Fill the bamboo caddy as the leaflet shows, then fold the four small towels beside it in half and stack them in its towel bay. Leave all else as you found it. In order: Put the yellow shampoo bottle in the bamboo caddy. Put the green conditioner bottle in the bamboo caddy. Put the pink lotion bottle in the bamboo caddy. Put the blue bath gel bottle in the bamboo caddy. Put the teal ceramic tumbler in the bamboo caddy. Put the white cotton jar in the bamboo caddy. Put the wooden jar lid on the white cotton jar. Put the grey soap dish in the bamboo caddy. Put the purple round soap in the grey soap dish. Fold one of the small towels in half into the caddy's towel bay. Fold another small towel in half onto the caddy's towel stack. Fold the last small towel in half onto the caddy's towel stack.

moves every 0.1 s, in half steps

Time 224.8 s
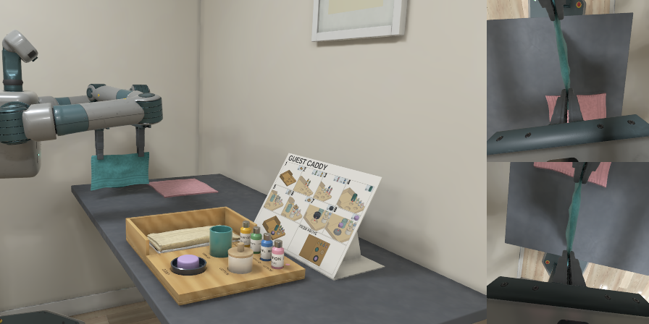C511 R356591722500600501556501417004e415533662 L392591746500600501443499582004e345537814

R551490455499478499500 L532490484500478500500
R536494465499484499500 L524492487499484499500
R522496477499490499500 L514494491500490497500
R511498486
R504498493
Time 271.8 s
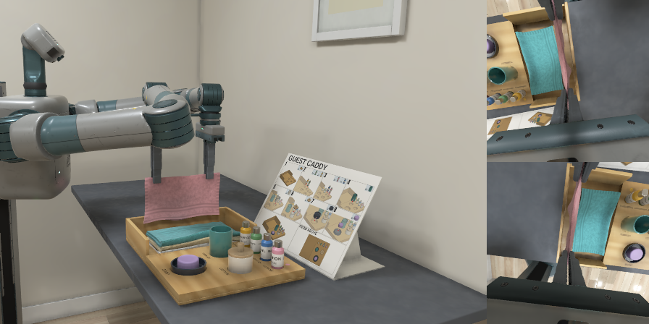C511 R434586601500600500546500411004e454530521 L473586621499600500454500589004e440529699

R513536471 L512534473
R513532469 L513532469
R515530467 L515530467
R516526466 L517526464
R516522463 L517522464501502499500
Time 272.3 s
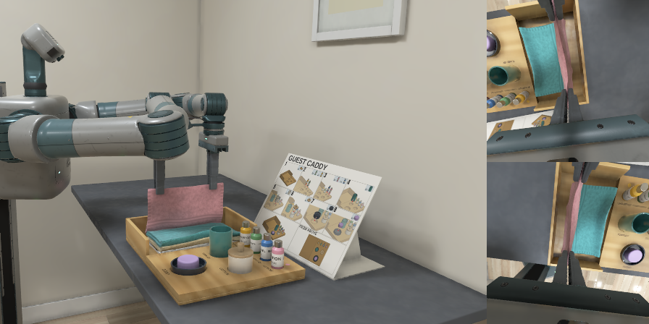C511 R437593594500600500546500411004e453536513 L476593614499600500454499589004e442532692

R517518461501500501500 L517518461
R519516460 L517516461503500500500
R519518460504500501500 L517518461503500500500
R519520463504502501500 L519520463504500501500
R517522464504502501500 L517524464504500501500
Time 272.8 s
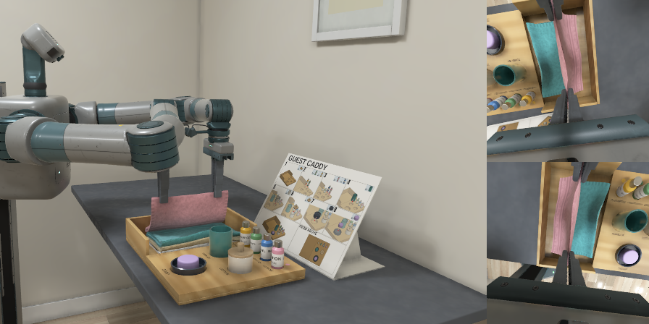C511 R442597586499600502546503411004e449541502 L481597606499600503454497589004e444535682

R515524467506500503500 L516524466504500501500
R515528467506500503500 L515526467504500501500
R515530470506500503500 L513528469506500503500
R515530470506500503500e473522455 L515530470506500503500
R513530471506500503500 L513532471507502501500e503512439
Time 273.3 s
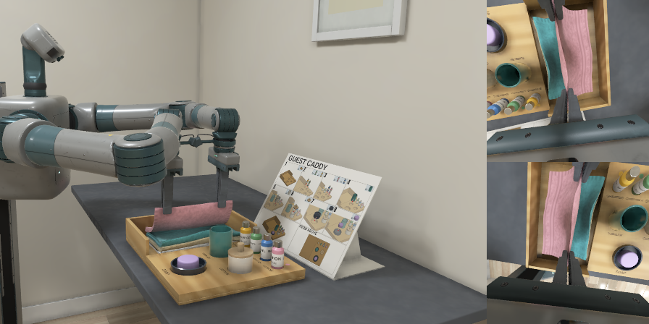C511 R445603579496600506546507411004e443546492 L484603599496600506454493589004e446538670

R513532471506500503500 L512532473507502501500
R512532473506502503500 L512532473507500501500
R511536474506502503500 L512534476506500503500
R512536476506500503500 L512536476506500503500
R511536477506500503500 L511536477
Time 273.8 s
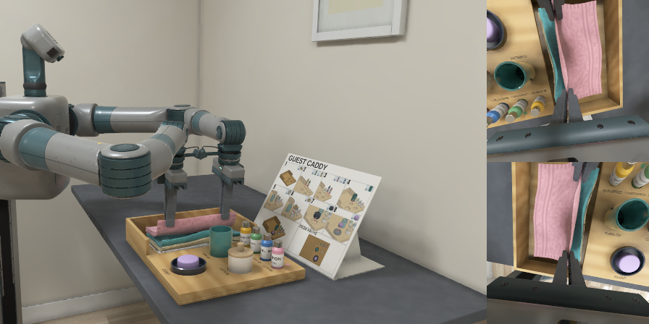C511 R448611573494599510545512412004e438551484 L487611593494599511455488588004e445541659

R509532481 L509532481
R507528484 L505528486503500500500
R504520490503500500500 L503520491
R501512493 L501512493
hold
